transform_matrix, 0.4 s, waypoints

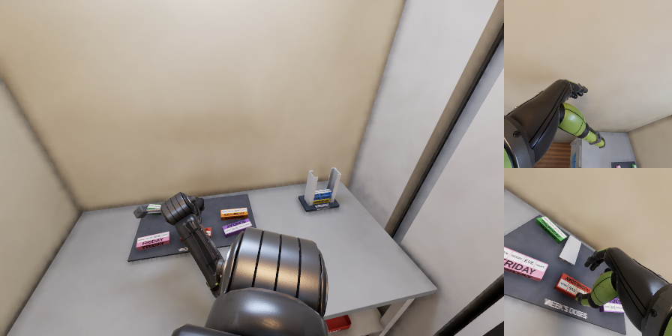R 344 -554 891, 4 -12 -99, 30 -95 13, 59, tips 15 10 124, 24 84 126, 6 83 125, -10 40 66, -22 39 59. L 435 44 1545, 43 -68 -59, -80 -59 10, 96, tips 15 12 123, 21 -106 124, 4 -106 125, -13 -107 122, -28 -104 102. Base. Head -79 33. Camera 40 -88 1447, 16 -82 -55, -98 -19 0
right matrix: 0.953 0.298 0.045 0.344 0.301 -0.945 -0.124 -0.554 0.005 0.132 -0.991 0.891; gripper: 0.059; thumb: 0.015 0.010 0.124; index: 0.024 0.084 0.126; middle: 0.006 0.083 0.125; ring: -0.010 0.040 0.066; little: -0.022 0.039 0.059
left matrix: 0.415 -0.801 0.431 0.435 -0.431 -0.590 -0.683 0.044 0.801 0.098 -0.590 1.545; gripper: 0.096; thumb: 0.015 0.012 0.123; index: 0.021 -0.106 0.124; middle: 0.004 -0.106 0.125; ring: -0.013 -0.107 0.122; little: -0.028 -0.104 0.102
base: 0.000 0.000 0.000
head: -1.379 0.583

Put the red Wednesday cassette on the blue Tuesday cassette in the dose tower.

right matrix: 0.953 0.302 0.034 0.346 0.304 -0.946 -0.114 -0.555 -0.002 0.119 -0.993 0.826; gripper: 0.058; middle: 0.006 0.084 0.125; little: -0.021 0.039 0.059
left matrix: 0.414 -0.802 0.431 0.434 -0.430 -0.590 -0.683 0.044 0.802 0.097 -0.589 1.546
head: -1.378 0.583
